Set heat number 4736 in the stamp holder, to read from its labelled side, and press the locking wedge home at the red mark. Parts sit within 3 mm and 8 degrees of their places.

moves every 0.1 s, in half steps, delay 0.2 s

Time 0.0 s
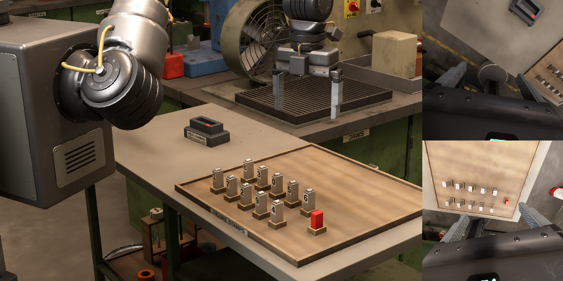C520 R542607570500600500584500446110e485507570 L445602663500600500584500446110e385528653

hold
B500500497
B500500489
B500500477
R503500497 B500500464
L505500496 B500500453
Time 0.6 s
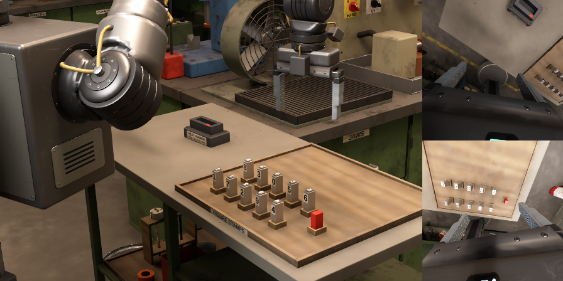C520 R543606566500600500582500443110e486507567 L449602661500600500582500443110e388528654

R503502495 B500500443
B500500436
R499500496 B500500429
L499498498 B500500423
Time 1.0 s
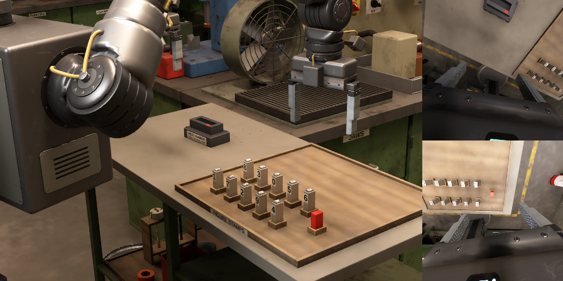C520 R548607542500600500572500431110e492507553 L470602651500600500573500431110e409528653

L501498497 B500500420
B500500418
B500500419
B500500419
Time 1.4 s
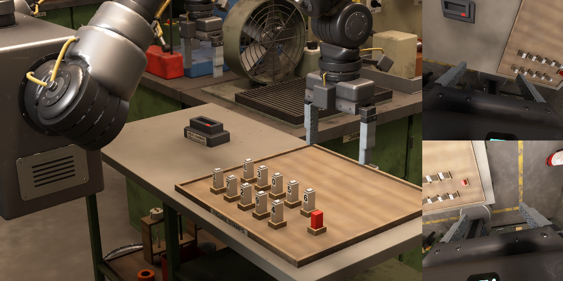C520 R548607507500600500555500416110e496507531 L497602632500600500555500417110e438528647

B500500423
B500500430
B500500437
L499500503 B500500446
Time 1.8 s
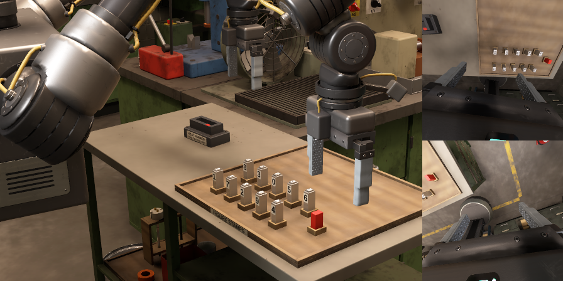C520 R540607475500600500535500406110e495507509 L518602607500600500535500406110e464528636

B500500456
R501498502 B500500467
R501498504 L497500503 B500500479
L497500505 B500500490
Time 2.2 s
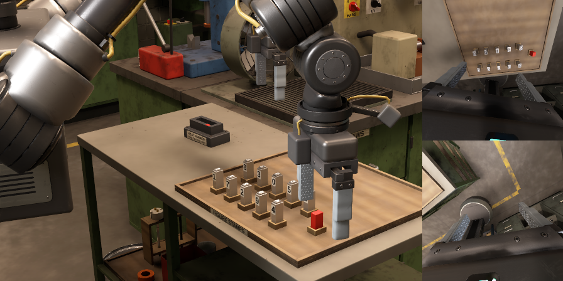C520 R532607456500600500522500403110e492507497 L528602591500600500523500403110e478528626

R499500504
R499500504
hold
hold
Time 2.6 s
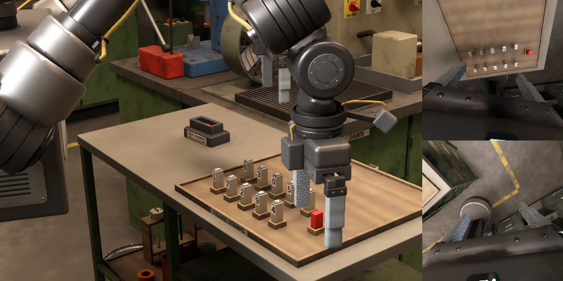C520 R531607454500600500520500402110e491507495 L529602589500600500521500402110e480528625

hold
L501508489500516500460e498488488
L499518477500536500460e498482480
L497540453500560500460e508492468
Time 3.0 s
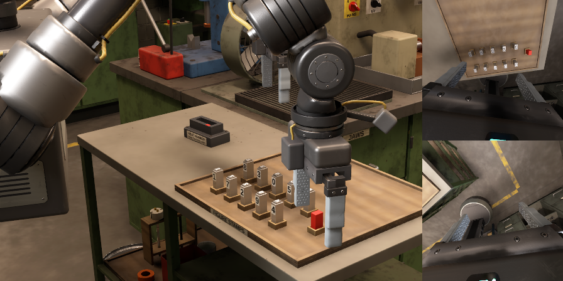C520 R531607454500600500521500402110e491507495 L529603588500600500518500402108e479528624

L495560432500574500460e521514462
L498580417500584500460e534532449
L500588410500586500471e537538440
L502586409500588500500e535538432
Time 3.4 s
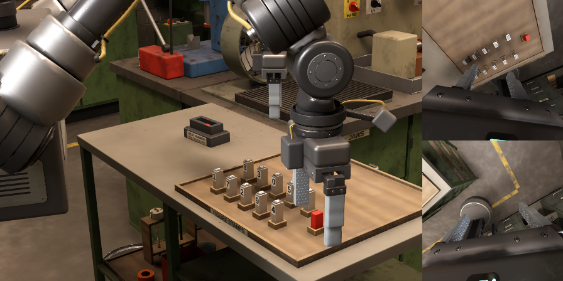C520 R531607454500600500521500402110e491507495 L528613577500600500472500404051e483529617

L500580416499584498500e531538433
L498574429499570498500e526540443
L495570445498552501500e521538455
L494562462498528501500
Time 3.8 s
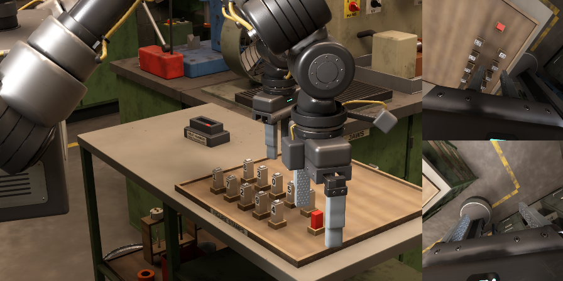C520 R531607454500600500521500402110e491507495 L528629560500600500425500433036e489537604

L496552474
L496544487
L498536494
L498526501
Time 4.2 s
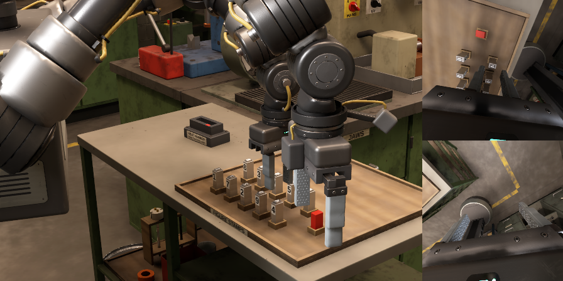C520 R531607454500600500521500402110e491507495 L527640555500600500418500443036e492544599

L499514503
L499506503
L501502502
hold
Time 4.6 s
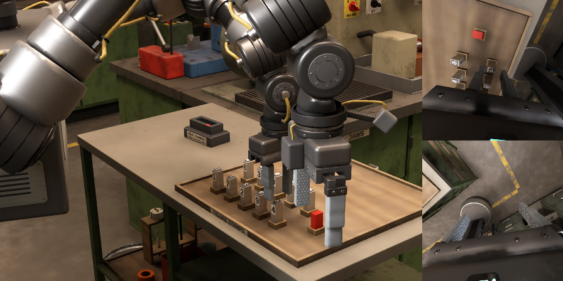C520 R531607454500600500521500402110e491507495 L527644555500600500418500443036e493547599

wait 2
L500516500
L500532500
L501544502502502499500
L501540502
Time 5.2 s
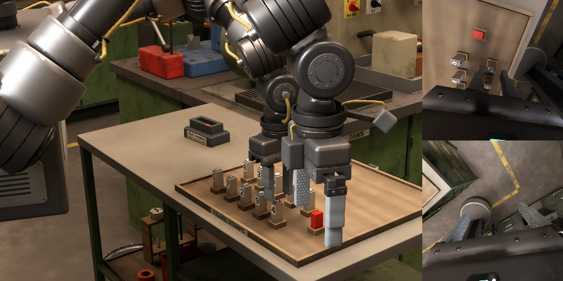C520 R531607454500600500521500402110e491507495 L527646555500600500418500443036e493549599

L501530502
L500518500
hold
hold
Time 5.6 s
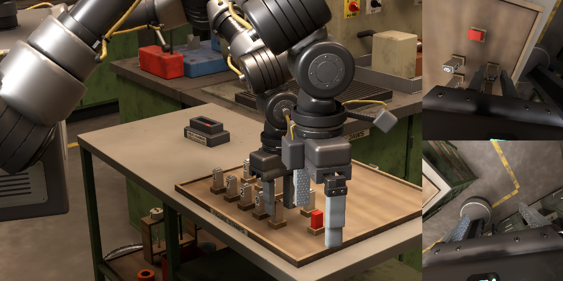C520 R531607454500600500521500402110e491507495 L527653555500600500417500444036e495553598

hold
L500500500500500500464
hold
hold
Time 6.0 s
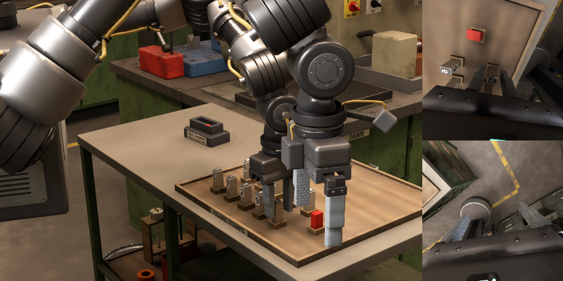C520 R531607454500600500521500402110e491507495 L527654555500600500417500444032e495554598

hold
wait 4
L499486503
L499468503
L498438507e487450511
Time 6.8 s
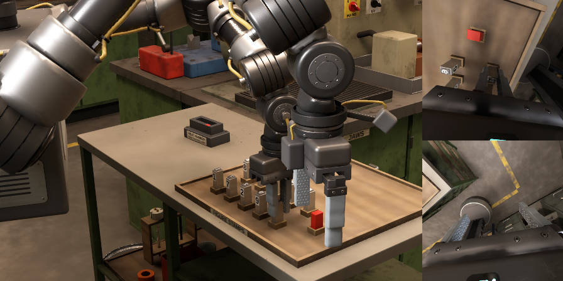C520 R531607454500600500521500402110e491507495 L527654555500600500417500444020e495553598

L496420514e481436519
L489418537e478438541
L481434563500498500500e473446566
L473462593e470462590
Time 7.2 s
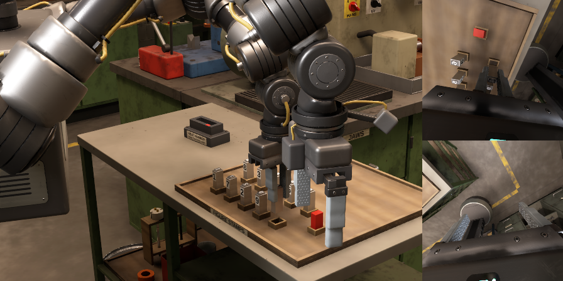C520 R531607454500600500521500402110e491507495 L527642557501600500417501444020e491543602

L470482613e466476604
L464496621499498503500e462484609
L461498620
L459500621501498502500
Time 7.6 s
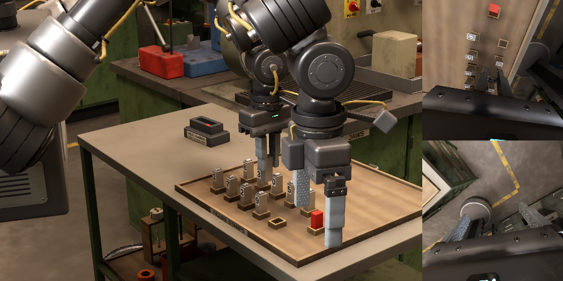C520 R531607454500600500521500402110e491507495 L522635576501600500418501443020e485537621

L461500620502498499500
L461500618
L463498617500496500500
L463496619e434514593
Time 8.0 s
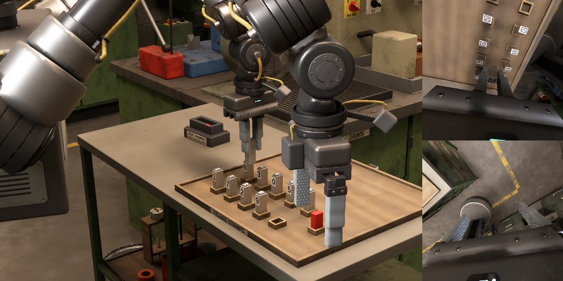C520 R531607454500600500521500402110e491507495 L514635599500600500419500442020e475537641

L465494619
L467494618
L468492616502498499500
L468494616502496499500e429524565
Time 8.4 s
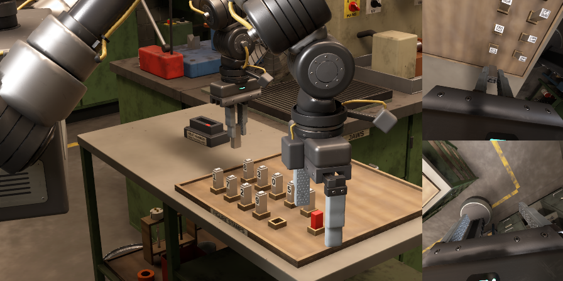C520 R531607454500600500521500402110e491507495 L507634622500600499420500441020e461539659

L466496616
L463500619501498502500
L463500619501498502500
L463500617
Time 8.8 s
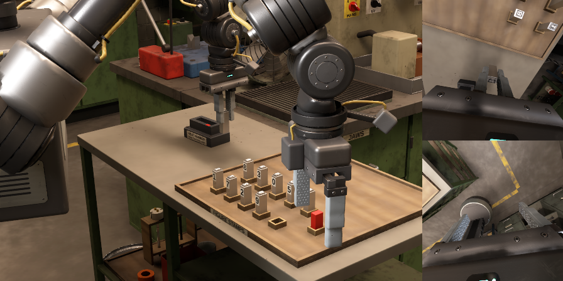C520 R531607454500600500521500402110e491507495 L501634645501600500421500439020e447543671

L464500615502498499500e442508529
L467498612502496499500
L471496604
L474500595
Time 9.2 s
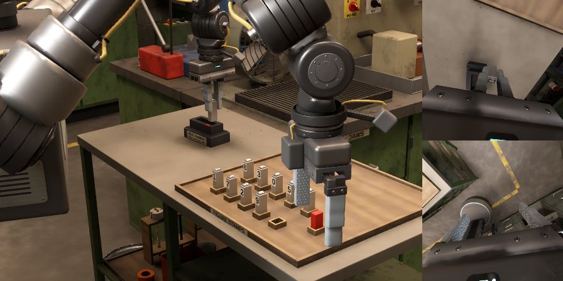C520 R531607454500600500521500402110e491507495 L493634668500600499421500438020e435546677

L479504583502498499500
L482512567
L485518551
L489524531
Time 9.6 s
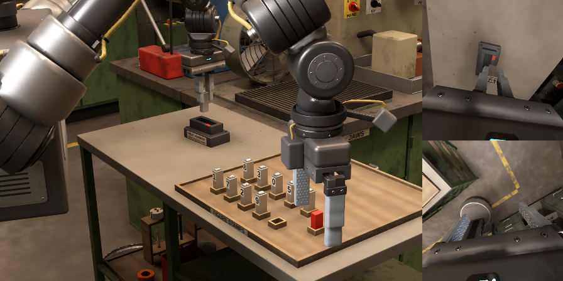C520 R531607454500600500521500402110e491507495 L488634687500600499422500437020e430549680

L492526515
L497520503e497518505
L498514501
hold
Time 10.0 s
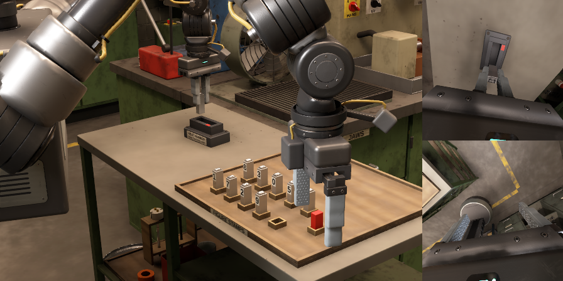C520 R531607454500600500521500402110e491507495 L486639692500600500423500437020e429552681

hold
hold
hold
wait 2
L498504501
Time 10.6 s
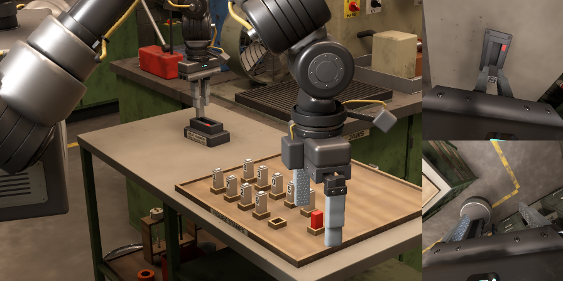C520 R531607454500600500521500402110e491507495 L486641692500600500423500437020e429553681

L495510504500498500500
L495514504
L496516501
L500518500
L498522501
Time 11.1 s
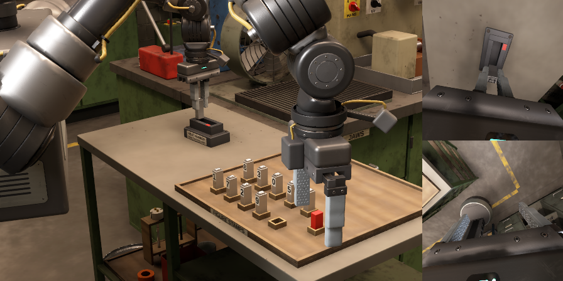C520 R531607454500600500521500402110e491507495 L486643693500600500423500436020e429554682

L498522501e503522503
L498520501
L496514501
L496508501
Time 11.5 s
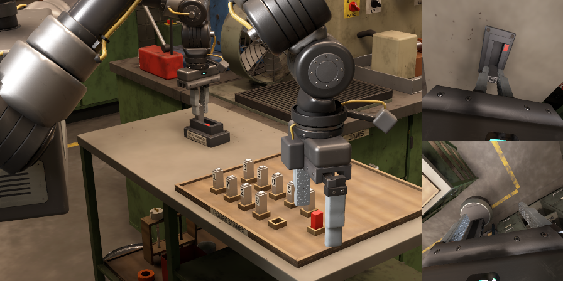C520 R531607454500600500521500402110e491507495 L486647693500600500423500436020e429558682

hold
hold
hold
L498500501501500502516
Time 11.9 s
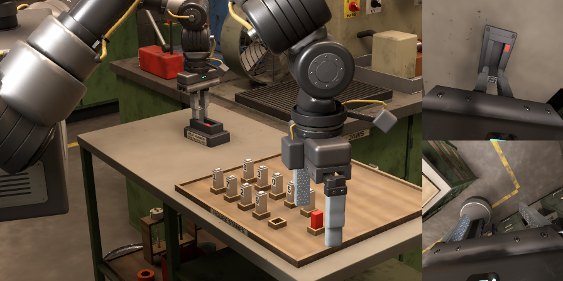C520 R531607454500600500521500402110e491507495 L485649693501600500423501436020e429558682

hold
hold
hold
L500500500
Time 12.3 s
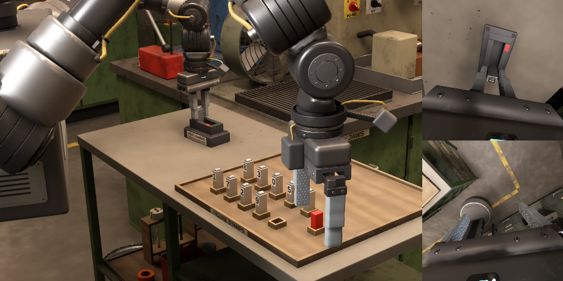C520 R531607454500600500521500402110e491507495 L485649694500600500423500436036e429558682

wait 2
L501500497
L501498497
L499486498
R499500498 L498470501
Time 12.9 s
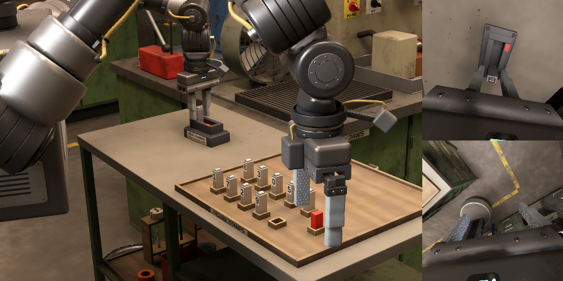C520 R531607454500600500521500402110e491507495 L485649693500600500423500436036e429558682

R500500500 L498448494
L501436483
L511444450
L518464419498502501500
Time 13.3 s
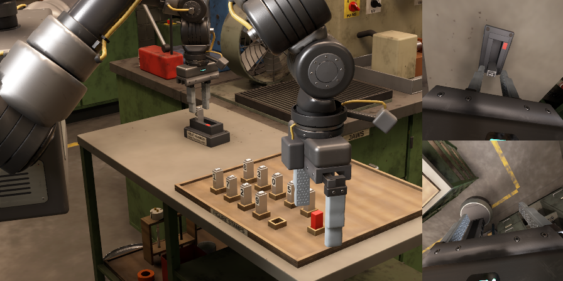C520 R531607454500600500521500402110e491507495 L485640692500600500423500436036e428555682

L523484391
L525494378500502500500e535482484
L525500378500502500500
L524498381498504501500
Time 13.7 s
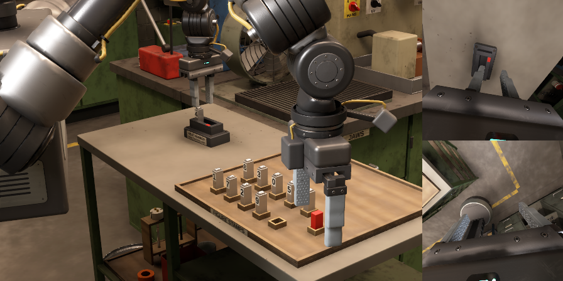C520 R531607454500600500521500402110e491507495 L489635673500600500422500437036e431552680

L524502379498504501500
L523502377
L524504374498502501500e571484460
L527502377498504501500e575482452
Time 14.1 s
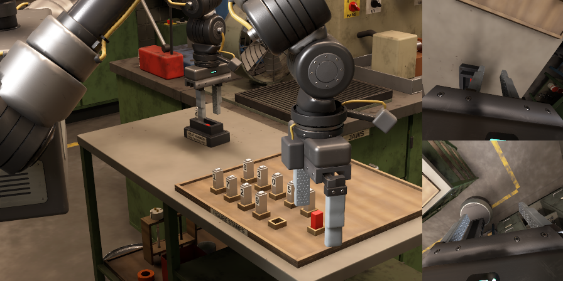C520 R531607454500600500521500402110e491507495 L494635650500600501421501439036e442549675

R499500498 L530502379e579484445
L529500377
L528500379498504501500
L525500383
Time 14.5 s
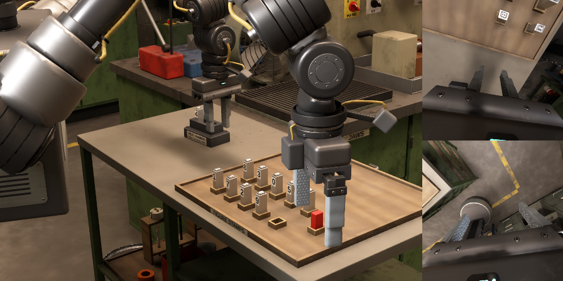C520 R531607454500600500521500402110e491507495 L499636626500600500420500440036e458546665

L520502388500504500500
L514504394e563494429
L511506404499504498500e554494432
L510508415
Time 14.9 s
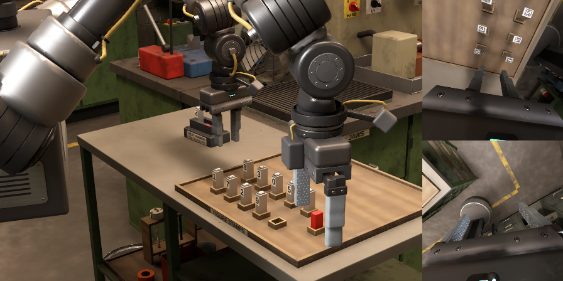C520 R531607454500600500521500402110e491507495 L503636604500600501419500442036e472545650

L509516432
L510524448498502501500
L507530468
L503534484
